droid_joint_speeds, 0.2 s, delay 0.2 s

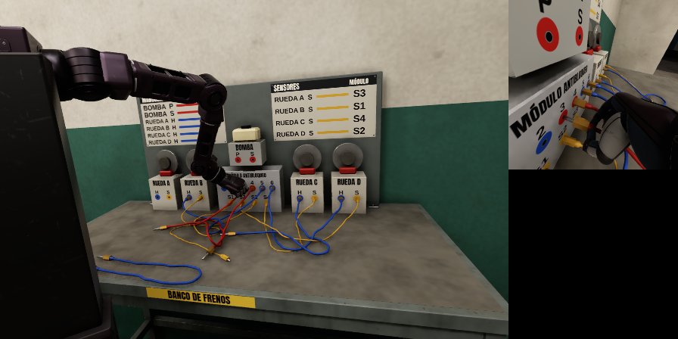R joints 71 77 -133 90 34 -64 -163, 284 -588 90, 40 -35 -85, -67 -75 0, 0, tips 14 29 90, 16 45 91, 5 38 52, -9 36 47, -18 35 43. Torso joints 883. Base. Camera -688 -199 423, 88 -41 -22, -44 -90 -7

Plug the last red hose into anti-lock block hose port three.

[0.02, -0.02, -0.02, -0.03, 0.02, 0.01, -0.02, 1.00, 0.000, 0.000, 0.000, 0.000, 0.000, 0.000, 0.000, 0.000, 0.000, 0.000, 0.000, 0.000, 0.000, 0.000, 0.000, 0.001, 0.000, 0.000, 0.00]
